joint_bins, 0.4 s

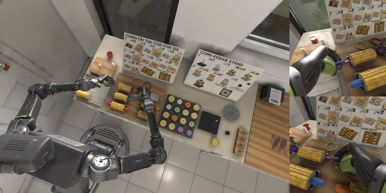R joints 42 56 -53 95 69 -38 44, 546 -215 41, 2 57 -82, 100 -3 1, 9, tips 16 35 124, 24 61 126, 6 56 125, -11 43 56, -22 42 51. L joints 59 30 -77 99 33 -53 89, 539 -9 46, 3 -52 -85, -100 -5 -1, 12, tips 15 -34 124, 24 -62 125, 6 -60 125, -10 -43 56, -22 -42 51. Torso joints 353. Base. Camera 241 -380 1159, 25 9 -96, 33 -94 0

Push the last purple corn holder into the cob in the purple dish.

128 125 128 130 121 127 134 0 128 128 128 128 128 128 128 128 128 128 128 128 128 128 128 127 126 128 126 128 131 126 0 128 128 128 128 128 128 128 128 128 128 128 128 128 128 128 128 128 128 128
